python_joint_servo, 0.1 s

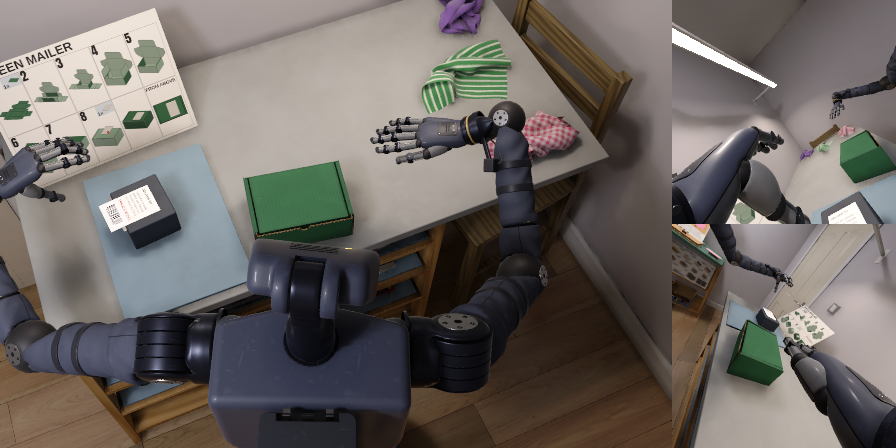R joints 48 31 -17 76 92 -95 -60, 578 -201 970, 3 33 -94, 9 94 33, 29, tips 56 104 74, 27 141 100, 5 153 102, -18 145 97, -40 123 85. L joints 15 58 25 68 130 -94 -70, 468 491 1059, 39 -66 -64, -33 55 -77, 96, tips 15 12 123, 21 -106 124, 4 -106 126, -12 -107 122, -29 -104 102. Torso joints 669. Base. Camera -381 -42 2307, 52 1 -86, 2 -100 0
right.servo_j([0.835, 0.539, -0.290, 1.333, 1.603, -1.659, -1.054])
right.gripper.move(0.029)
right.move_thumb(0.056, 0.104, 0.074)
right.move_index(0.027, 0.141, 0.100)
right.move_middle(0.005, 0.153, 0.102)
right.move_ring(-0.018, 0.145, 0.097)
right.move_little(-0.040, 0.123, 0.085)
left.servo_j([0.268, 1.007, 0.432, 1.187, 2.276, -1.642, -1.221])
left.gripper.move(0.096)
left.move_thumb(0.015, 0.012, 0.123)
left.move_index(0.021, -0.106, 0.124)
left.move_middle(0.004, -0.106, 0.126)
left.move_ring(-0.012, -0.107, 0.122)
left.move_little(-0.029, -0.104, 0.102)
torso.move(0.669)
base.move(0.000, 0.000, 0.000)

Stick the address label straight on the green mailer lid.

right.gripper.move(0.028)
right.move_index(0.026, 0.144, 0.097)
right.move_middle(0.004, 0.153, 0.102)
right.move_ring(-0.017, 0.144, 0.098)
left.servo_j([0.248, 0.972, 0.447, 1.157, 2.274, -1.659, -1.266])
left.gripper.move(0.074)
left.move_thumb(0.015, -0.005, 0.124)
left.move_index(0.021, -0.090, 0.125)
left.move_middle(0.004, -0.094, 0.125)
left.move_ring(-0.012, -0.095, 0.122)
left.move_little(-0.028, -0.096, 0.107)
